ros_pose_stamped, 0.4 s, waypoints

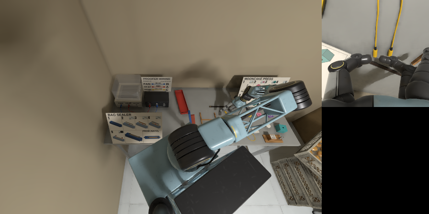R 200 -757 37, 9 5 -99, 6 100 5, 18, tips 0 -22 158, 30 125 157, 0 19 160, -30 125 157. Base. Head -32 57. Camera -1 166 1095, 46 -28 -84, -52 -85 0
pose: {position: {x: 0.2004, y: -0.7568, z: 0.0367}, orientation: {x: 0.030, y: 0.998, z: 0.024, w: 0.046}}
gripper: {position: 0.0178}
thumb: {thumb_x: 0.0000, thumb_y: -0.0216, thumb_z: 0.1577}
index: {index_x: 0.0303, index_y: 0.1247, index_z: 0.1566}
middle: {middle_x: 0.0000, middle_y: 0.0195, middle_z: 0.1599}
ring: {ring_x: -0.0303, ring_y: 0.1250, ring_z: 0.1566}
base: {forward: 0.0000, left: 0.0000, turn_left: 0.000}
head: {pan: -0.551, tilt: 1.000}

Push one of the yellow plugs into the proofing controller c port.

pose: {position: {x: 0.2014, y: -0.7568, z: 0.0259}, orientation: {x: 0.035, y: 0.998, z: 0.024, w: 0.047}}
gripper: {position: 0.0176}
thumb: {thumb_x: 0.0000, thumb_y: -0.0215, thumb_z: 0.1578}
index: {index_x: 0.0303, index_y: 0.1248, index_z: 0.1566}
middle: {middle_x: 0.0000, middle_y: 0.0201, middle_z: 0.1598}
ring: {ring_x: -0.0303, ring_y: 0.1250, ring_z: 0.1565}
